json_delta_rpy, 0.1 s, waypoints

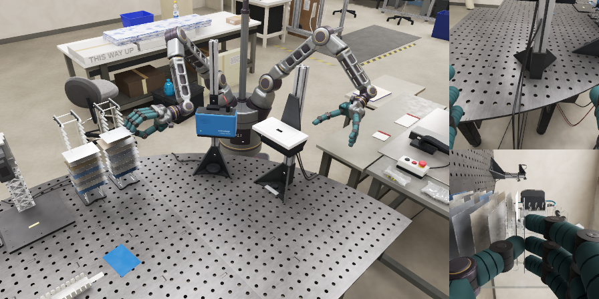R 812 -553 345, 71 -70 0, 0 0 100, 0, tips 0 -12 230, 37 12 233, 0 11 234, -37 11 234. L 580 549 250, 68 -63 -38, -67 -74 4, 202, tips 0 120 232, 37 -117 234, 0 -117 234, -37 -117 234. Camera 2254 53 1276, -81 -7 -58, -8 100 0

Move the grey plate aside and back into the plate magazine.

{"right": {"position": {"x": -0.6, "y": 0.5, "z": -1.4}, "rotation": {"roll": 0.1, "pitch": 0.2, "yaw": 0.0}, "thumb": {"thumb_x": 0.0, "thumb_y": 21.8, "thumb_z": -10.9}, "index": {"index_x": 0.0, "index_y": -12.0, "index_z": -5.3}, "middle": {"middle_x": 0.0, "middle_y": -12.2, "middle_z": -5.3}, "ring": {"ring_x": 0.0, "ring_y": -12.2, "ring_z": -5.3}}, "left": {"position": {"x": -0.2, "y": 0.3, "z": -0.3}, "rotation": {"roll": 0.1, "pitch": -0.1, "yaw": 0.0}}}
